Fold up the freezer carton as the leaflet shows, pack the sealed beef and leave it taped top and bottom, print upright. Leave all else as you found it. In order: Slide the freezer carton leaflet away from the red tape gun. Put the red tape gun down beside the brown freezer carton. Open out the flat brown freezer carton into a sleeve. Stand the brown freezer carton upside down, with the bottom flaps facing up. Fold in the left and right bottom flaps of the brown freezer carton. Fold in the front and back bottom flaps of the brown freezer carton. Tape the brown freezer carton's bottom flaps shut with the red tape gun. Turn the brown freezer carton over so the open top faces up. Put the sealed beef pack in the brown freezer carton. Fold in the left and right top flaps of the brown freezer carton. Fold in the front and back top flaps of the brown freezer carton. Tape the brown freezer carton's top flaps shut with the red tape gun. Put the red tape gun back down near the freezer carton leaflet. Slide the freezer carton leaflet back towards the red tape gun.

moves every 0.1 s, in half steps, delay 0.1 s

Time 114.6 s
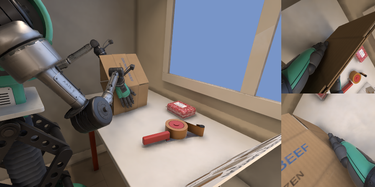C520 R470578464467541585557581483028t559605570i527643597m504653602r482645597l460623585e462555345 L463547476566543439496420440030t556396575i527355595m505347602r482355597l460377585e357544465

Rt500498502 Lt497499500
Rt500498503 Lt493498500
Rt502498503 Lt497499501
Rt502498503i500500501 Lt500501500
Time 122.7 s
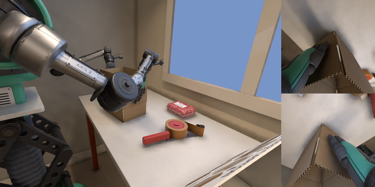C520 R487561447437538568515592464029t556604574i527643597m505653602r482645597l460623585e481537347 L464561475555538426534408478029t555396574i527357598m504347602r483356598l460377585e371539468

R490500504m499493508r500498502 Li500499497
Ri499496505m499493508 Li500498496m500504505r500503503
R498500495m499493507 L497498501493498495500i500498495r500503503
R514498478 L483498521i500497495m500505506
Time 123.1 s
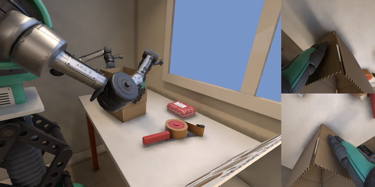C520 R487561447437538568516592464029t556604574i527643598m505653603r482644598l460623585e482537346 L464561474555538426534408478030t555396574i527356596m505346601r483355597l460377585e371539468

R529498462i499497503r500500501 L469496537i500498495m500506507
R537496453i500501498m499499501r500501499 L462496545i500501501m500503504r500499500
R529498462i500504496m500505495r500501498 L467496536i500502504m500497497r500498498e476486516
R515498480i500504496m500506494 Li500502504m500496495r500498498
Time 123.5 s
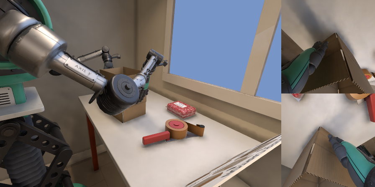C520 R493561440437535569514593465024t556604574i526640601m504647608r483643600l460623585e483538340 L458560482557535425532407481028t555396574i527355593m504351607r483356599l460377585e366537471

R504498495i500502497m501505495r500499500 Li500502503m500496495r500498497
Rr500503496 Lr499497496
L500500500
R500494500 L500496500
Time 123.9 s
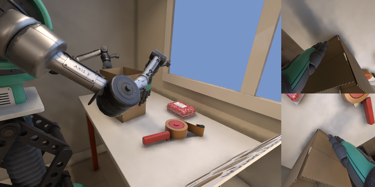C520 R494560439437535569514593466029t556604574i526643597m504653602r483641602l460623585e483538340 L457560483557535425532407481030t555396574i527357597m504347602r483357600l460377585e366537471

R500482500e493488506 L500484500e504486495
R500464500e485474509 L500466500e508470490
R498450499e485460511 L500448500e509456489
R498446499r500499500e487458510 L498444499e510456491
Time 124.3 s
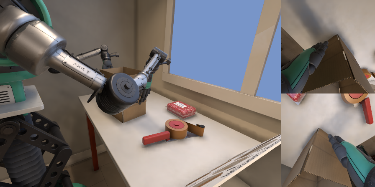C520 R494555439437535569514593466029t556604574i526643597m505653602r483642601l460623585e481533341 L457555483557535425532407481030t555396574i527357597m504347602r482357600l460377585e367532470

R498452499r499503496e488460508 L500450500e508458490
R500456500e488460508 L500456500e506458492
R500460500e489460506 L502460501e506458492
R500460500e489460506 L500460500e506460492
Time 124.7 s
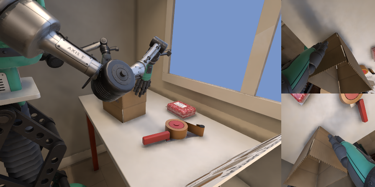C520 R494545439437535569514593466029t556604574i526643597m505653602r482642602l460623585e479525343 L457545483557535425532407481030t555396574i527357597m504347602r482357600l460377585e368523468

R500462500r500503496e488462508 L499462497e506462490
R500466500e485464509 L499468497e506464490
R500482500e485478509 L500482500e506476490
Re489494506 Le505492493
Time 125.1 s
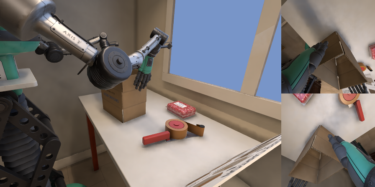C520 R494537439437535569514593466029t556604574i526643597m505653602r483642601l460623585e476517345 L457537483557535425532407481030t555396574i527357597m504347602r482357600l460377585e370515466

L500502500
hold
hold
R498494495501494498500 L496494498503506499500
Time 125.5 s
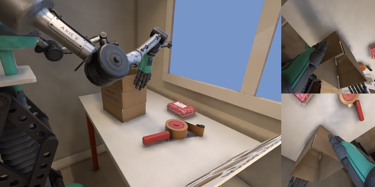C520 R494538439437535569514593466029t556604574i526643597m505653602r483642601l460623585e476518345 L457538483557535425532407481030t555396574i527357597m504347602r482357600l460377585e370516466

R485488479509468489500 L479488487512532488500e474482521
R472480464520440478500e522486468 L462480477519560475500e448462541
R467476454525424471500e534476456 L447476476523576471500e437448547
R470478448526420470500e536470455 L442478478525580471500e448456537
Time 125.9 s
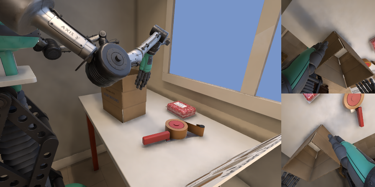C520 R490535433423537552531593480029t556604574i526643597m505653602r483642601l460623585e480516340 L451535480538537415514407466030t555396574i527357597m504347602r482357600l460377585e362510472

R478482443525418471500e530472459 L439482485525582471500e458470522
R486486440525418471500e529468456 L438486491523582471500e459470520
R494490437525420471500e525470456 L438490502524580469500e458468517
R501494435525420471500e518476458 L439494511524580469500
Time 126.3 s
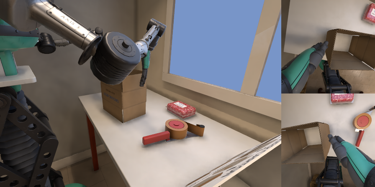C520 R485532420414549511551584521029t556604574i526643597m505653602r483642601l460623585e485510330 L437532477496549413471416454030t555396574i527357597m504347602r482357600l460377585e353503476

R507498438525420471500 L440500518524580469500
R514502441525420471500 L445504522524580469500
R522512448529420473500 L454510526524580469500
R526520459531420474500 L463518530523580466500
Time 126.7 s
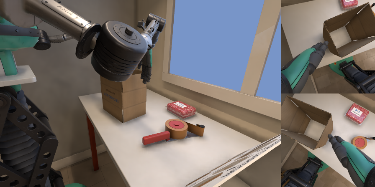C520 R488533406430567476542566562029t556604574i526643597m505653602r483642601l460623585e487507322 L424533482465567435431434470030t555396574i527357597m504347602r482357600l460377585e346500477

R530528469532422475500 L477526534520578463500
R535532478534422475500 L486530538518578462500
R540532488534422475500 L496534540517580464500
R545532497534420475500 L504534543517580464500
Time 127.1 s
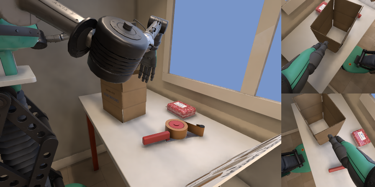C520 R496540399462585463508542590029t556604574i526643597m505653602r483642602l460623585e487506317 L420540491457585468410457508030t555396574i527357597m504347602r482357600l460377585e343501477

R546530509533420477500 L516532546518578462500
R549530518533422477500 L526530546519578460500
R551526528534422475500 L533526546518580462500
R549524529533426477500 L537524542517574464500
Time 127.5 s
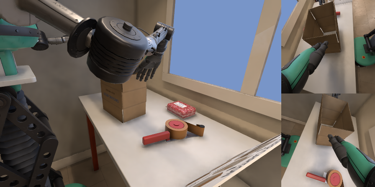C520 R507547402496596473461523589029t556604574i526643597m505653602r483642602l460623585e487507320 L424547501473596500419477554030t555396574i527357597m504347602r482357600l460377585e348503476

R532514522521452485500 L525514528512548477500
R512506507
hold
R499498497501500498500
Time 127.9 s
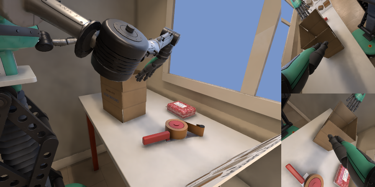C520 R513550406510599486439517578029t556604574i526643597m505653602r483642602l460623585e487507323 L429550506488599512434483574030t555396574i527357597m504347602r482357600l460377585e352503476

R498498499
L500500500
R497500503 L503500497
R481498514 L521500481502500501500
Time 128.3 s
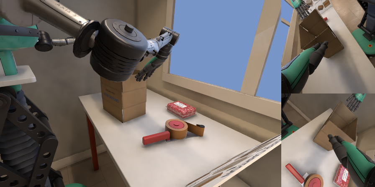C520 R513549406511599486439517578029t556604574i526643597m505653602r483642602l460623585e487507323 L429549506488599512434483573030t555396574i527357597m504347602r482357600l460377585e352503476

R465498526 L539500464503502499500
R457496536496500498500 L546506452501502498500
R460496539493500495500 L542514451497500497500
R460500544489500491500m500501499 L536530455494500493500
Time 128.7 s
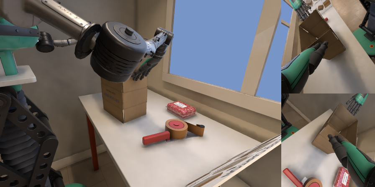C520 R506549412511598485440519578028t556604574i526643597m504652604r483642602l460623585e487508327 L436550499489599513434483574029t555396574i527357597m505348603r482357600l460377585e355506475

R460508544485500489500 L532546461490500492500
R463514541484500487500m501504496 L527556468486500487500
R473518534482500486500 L524560473482500486500
R478522526480498485500m502503496 L524558473483500484500m499497497
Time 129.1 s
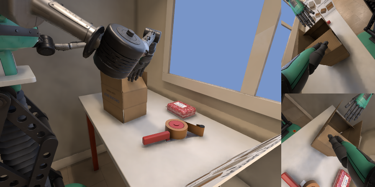C520 R499551419519595475442531576028t556604574i526643597m504651605r483642602l460623585e486508337 L442559491496600505433494574029t555396574i527357597m505348604r482357600l460377585e357511471

R486524518480498485500m501503496 L528556470485500485500m499497497
R492528510482498486500m501503495 L536548465486500487500e522520483
R496530505484500487500 L544540462486500487500
R497522501489500491500m501502497 L545532460488500488500r500499498
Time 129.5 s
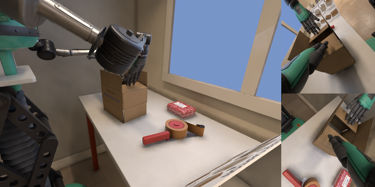C520 R497555422528589464446545571029t556604574i526643597m504654600r483642602l460623585e484507344 L449569485507599492433511574031t555396574i527357597m504344599r482356599l460377585e362516468

R500510500 L542530457489500491500r500499498
Rm501500500 L541526454492500492500m500502502r500499498
Rm501500501 L541524454492500492500r500498497
Rm500498503 L541522454492500492500r500498496
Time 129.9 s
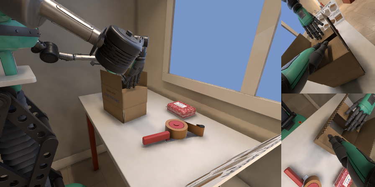C520 R497557422530587462447549569030t556604574i526643597m505655599r483642602l460623585e484507345 L458574475515598484435521573030t555396574i527357597m504346601r482357600l460377585e367520463

Rm501500500 L538520457492500492500t501500500r500500498
R501504498m500499502 L525512471r500500499
Rm500499502 L509506489t499500501r500500499
Rm500498502 Lr500496495
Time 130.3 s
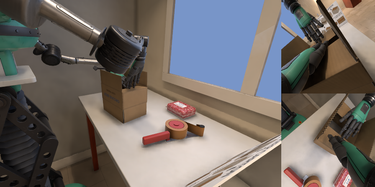C520 R497557422530587462447549569030t556604574i526643597m505655600r483642602l460623585e484508344 L465577468518596480436527572029t557396574i527357597m504347602r483359603l460377585e371521460

Rm501500500 L499500502500500500500
Rm501500500 L499500502
Rm500498502
R497498501m500497503
